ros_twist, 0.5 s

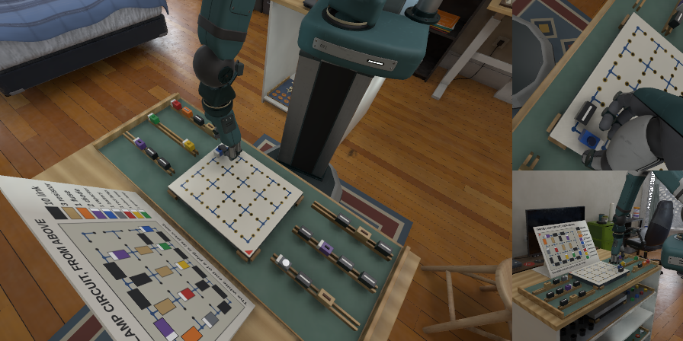R 415 -194 98, -22 -56 -80, 30 74 -60, 17, tips 15 42 123, 23 73 99, 5 76 104. Base. Camera 785 68 599, -53 -20 -83, -43 90 5

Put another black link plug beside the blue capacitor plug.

twist: {linear: {x: -0.038, y: -0.048, z: 0.000}, angular: {x: 0.00, y: 0.00, z: -0.58}}
gripper: {position: 0.017}
thumb: {thumb_x: 0.000, thumb_y: 0.000, thumb_z: 0.000}
index: {index_x: 0.000, index_y: 0.000, index_z: 0.000}
middle: {middle_x: 0.000, middle_y: 0.000, middle_z: 0.000}
cmd_vel: {linear: {x: 0.000, y: 0.000}, angular: {z: 0.000}}
